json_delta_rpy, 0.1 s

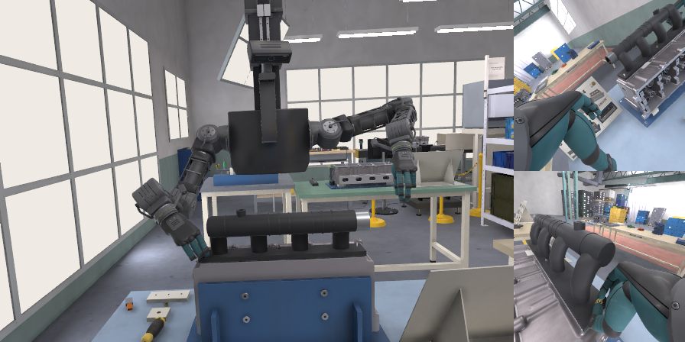R 648 -194 251, -19 42 -89, 87 49 5, 3, tips 19 31 105, 19 55 108, 6 43 74, -10 40 66. L 431 397 348, 0 -1 -100, -99 17 0, 80, tips 15 1 124, 23 -95 125, 6 -95 126, -10 -40 66. Base. Camera 1544 -35 583, -99 -1 -12, -1 100 -5

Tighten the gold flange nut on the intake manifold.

{"right": {"rotation": {"roll": -0.2, "pitch": -0.2, "yaw": -0.7}, "grip": 0.00, "thumb": {"thumb_x": 0.7, "thumb_y": 6.1, "thumb_z": -2.6}, "index": {"index_x": 0.8, "index_y": -2.7, "index_z": -2.7}, "middle": {"middle_x": 0.0, "middle_y": 0.0, "middle_z": -1.1}, "ring": {"ring_x": 0.0, "ring_y": 0.4, "ring_z": -1.9}}}
